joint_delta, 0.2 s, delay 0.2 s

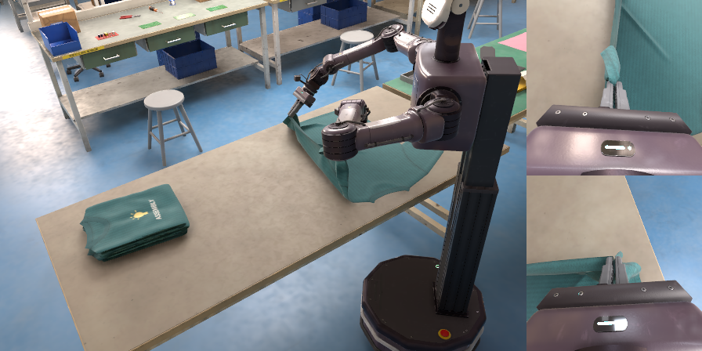R joints 79 69 -104 73 -24 23 -110, 625 -415 109, 57 41 -71, 58 -81 0, 4. L joints 89 30 -103 127 -50 -30 -58, 381 -60 163, 33 -47 -82, -82 -58 0, 4. Torso joints 760. Base. Camera 259 1470 1147, 22 -78 -58, -97 -22 -8

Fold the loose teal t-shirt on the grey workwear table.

R500479504487498494507496 L502525498497511514474496 B491492500
